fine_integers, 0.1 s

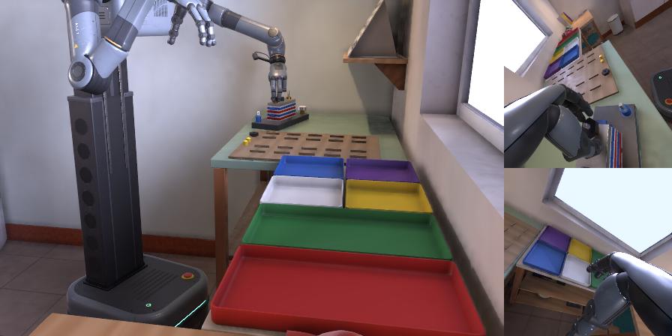R 453 -247 1161, 0 0 -100, 100 0 0, 96, tips 17 -13 122, 29 106 123, 6 107 125, -18 107 121. L 334 491 920, 0 0 -100, -55 83 0, 42, tips 17 -18 123, 26 -76 125, 6 -76 124, -13 -40 67. Base. Camera 1195 -1297 1198, -46 85 -28, 88 47 0
45323,-24654,116124,-22210,-22208,11,9600,1684,-1263,12196,2906,10597,12349,560,10688,12460,-1797,10679,12108,33428,49060,92045,9092,-30033,-61,4175,1680,-1758,12342,2615,-7558,12452,560,-7609,12407,-1309,-4015,6682,0,0,0

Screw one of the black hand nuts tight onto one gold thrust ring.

45338,-24681,116123,-22219,-22211,4,9600,1683,-1259,12197,2905,10594,12350,560,10686,12460,-1797,10676,12109,33360,49107,92114,15036,-27585,-162,2231,1680,-2958,12342,2515,-6458,12452,560,-6509,12407,-1313,-4015,6694,0,0,1
